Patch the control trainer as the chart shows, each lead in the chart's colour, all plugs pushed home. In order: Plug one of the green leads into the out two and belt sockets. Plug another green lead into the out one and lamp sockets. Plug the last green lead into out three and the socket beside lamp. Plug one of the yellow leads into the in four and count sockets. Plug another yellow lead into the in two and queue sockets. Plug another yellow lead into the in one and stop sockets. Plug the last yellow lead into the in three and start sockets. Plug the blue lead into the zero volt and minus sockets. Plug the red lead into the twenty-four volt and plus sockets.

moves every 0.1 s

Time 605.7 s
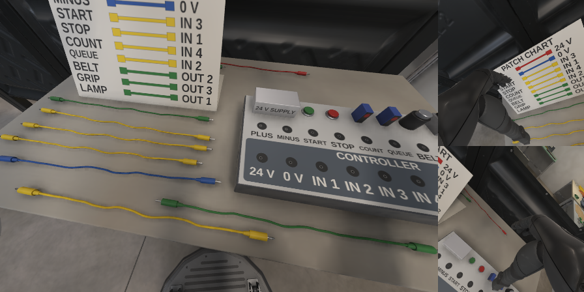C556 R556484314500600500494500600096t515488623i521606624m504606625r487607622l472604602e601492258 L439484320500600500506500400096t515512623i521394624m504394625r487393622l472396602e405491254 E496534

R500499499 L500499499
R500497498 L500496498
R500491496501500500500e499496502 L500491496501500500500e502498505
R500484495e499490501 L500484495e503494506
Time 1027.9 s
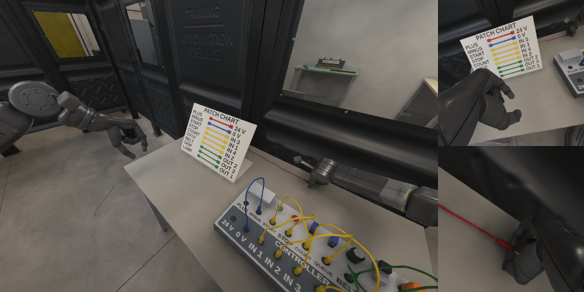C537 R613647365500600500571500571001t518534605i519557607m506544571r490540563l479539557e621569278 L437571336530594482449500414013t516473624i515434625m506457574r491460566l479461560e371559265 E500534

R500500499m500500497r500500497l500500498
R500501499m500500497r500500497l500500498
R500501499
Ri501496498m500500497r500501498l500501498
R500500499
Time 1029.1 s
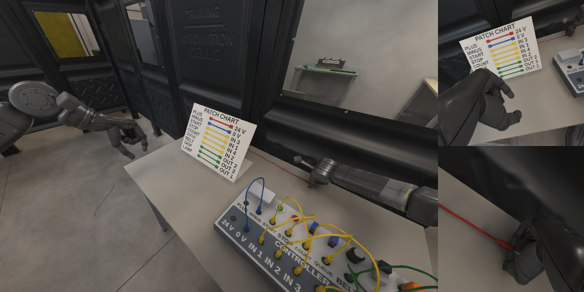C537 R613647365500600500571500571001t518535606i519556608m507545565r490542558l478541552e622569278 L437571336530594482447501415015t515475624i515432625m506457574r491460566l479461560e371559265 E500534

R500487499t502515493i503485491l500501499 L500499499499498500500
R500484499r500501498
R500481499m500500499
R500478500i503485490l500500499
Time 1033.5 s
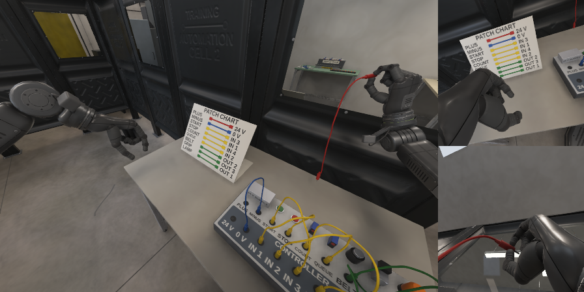C537 R617522375470464588487410459000t518535606i519556608m507545563r490543556l478542551e626572269 L437571336530594482449500414017t515476624i515431625m506457574r491460566l479461560e371559265 E500534

R468473494502490496500
R461470493503490496500
R457469492503490496500
R454471491503490496500
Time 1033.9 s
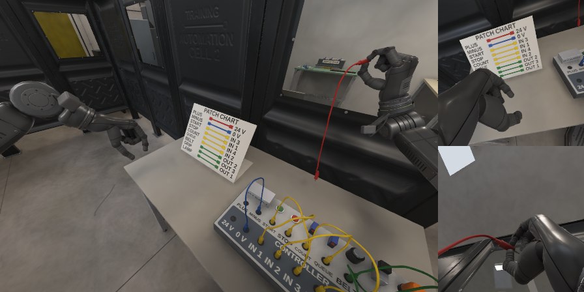C537 R603512373457463582488412454000t518535606i519556608m507545563r490543556l478542551e625569272 L437571336530594482449500414017t515476624i515431625m506457574r491460566l479461560e371559265 E500534

R450474491502491496500
R446479490503491497500e495494510
R443483489503490497500
R440489489503490496500
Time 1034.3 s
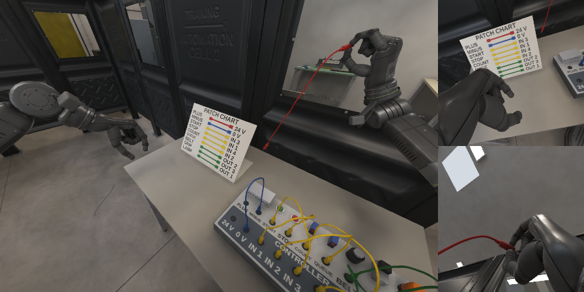C537 R586504370447462576490414450000t518535606i519556608m507545563r490543556l478542551e623567276 L437571336530594482449500414017t515476624i515431625m506457574r491460566l479461560e371559265 E500534

R439493489502490496500
R439496489502490496500
R439496488503490496500
R438498488503490496500
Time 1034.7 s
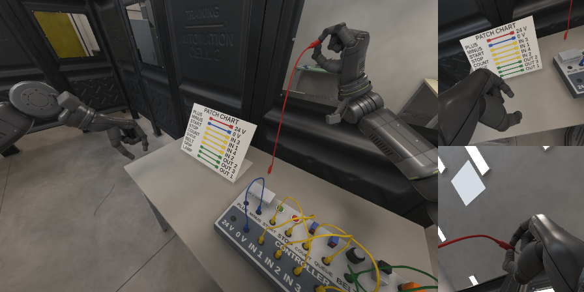C537 R559502365434463566493416446000t518535606i519556608m507545563r490543556l478542551e619568282 L437571336530594482449500414017t515476624i515431625m506457574r491460566l479461560e371559265 E500534

R438501488503491496500
R441506489502491496500e482501519
R445512489502490496500e481500519
R449517490503490496500
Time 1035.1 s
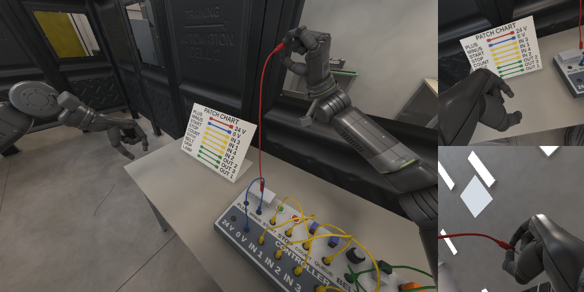C537 R536504360425465556496418443000t518535606i519556608m507545563r490543556l478542551e612569289 L437571336530594482449500414017t515476624i515431625m506457574r491460566l479461560e371559265 E500534

R452522491503490496500
R457524492502491496500
R460524492502491496500
R465522492502491497500
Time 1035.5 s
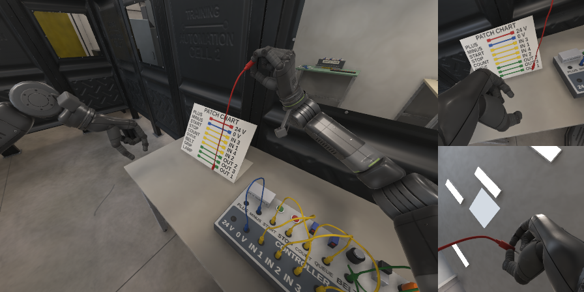C537 R520512357418467546498420440000t518535606i519556608m507545563r490543556l478542551e604572295 L437571336530594482449500414017t515476624i515431625m506457574r491460566l479461560e371559265 E500534

R472520494502491497500
R479521495502493497500 L506506502
R484522496502494498500 L515518507500501500500
R488523497501495498500 L526531513500503501500
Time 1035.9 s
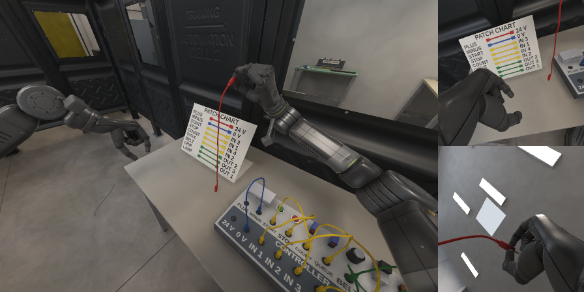C537 R508522355412469535502422437000t518535606i519556608m507545563r490543556l478542551e598574299 L439574338530594482448500414017t515476624i515431625m506457574r491460566l479461560e372560267 E500534

R491520498501496498500 L531538517501504501500
R495515498501497498500 L527533515
L515517507
hold
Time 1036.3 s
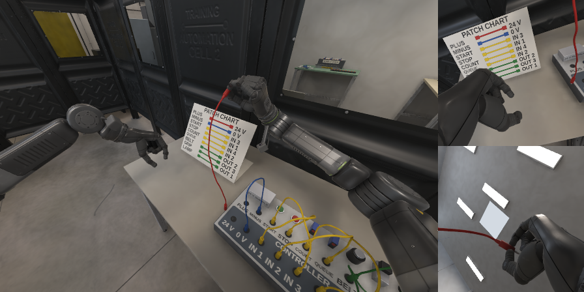C537 R505529354410471531503423437000t518535606i519556608m507545563r490543556l478542551e596576299 L448586343528594481445500416017t515476624i515431625m506457574r491460566l479461560e376564273 E500534

hold
Rt501514493i504484488
hold
hold
